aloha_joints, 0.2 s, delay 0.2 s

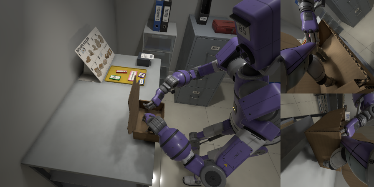R joints 47 36 -40 116 37 -47 -55, 522 -65 37, 75 -3 -67, 3 100 -1, 5, tips 14 39 124, 21 58 124, 5 60 122, -12 59 121. L joints 59 35 -38 101 68 -68 -57, 506 85 17, 29 -2 -96, -2 100 -3, 64, tips 13 -6 124, 21 -85 125, 4 -85 125, -12 -86 121. Torso joints 422. Base. Camera 519 595 805, 6 -70 -71, -99 -12 4
[1.035, 0.608, -0.671, 1.758, 1.187, -1.186, -0.988, 0.66, 0.013, -0.006, 0.124, 0.021, -0.085, 0.125, 0.004, -0.085, 0.125, -0.012, -0.086, 0.121, 0.829, 0.633, -0.695, 2.017, 0.638, -0.824, -0.968, 0.05, 0.014, 0.039, 0.124, 0.021, 0.058, 0.124, 0.005, 0.060, 0.122, -0.012, 0.059, 0.121, 0.422, 0.000, 0.000, 0.000]

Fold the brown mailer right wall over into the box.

[1.024, 0.601, -0.674, 1.720, 1.200, -1.169, -1.028, 0.63, 0.015, -0.010, 0.124, 0.021, -0.084, 0.125, 0.004, -0.085, 0.125, -0.012, -0.086, 0.121, 0.834, 0.636, -0.699, 2.020, 0.649, -0.807, -0.983, 0.11, 0.013, 0.037, 0.123, 0.020, 0.062, 0.124, 0.005, 0.063, 0.122, -0.012, 0.063, 0.121, 0.421, 0.000, 0.000, 0.000]
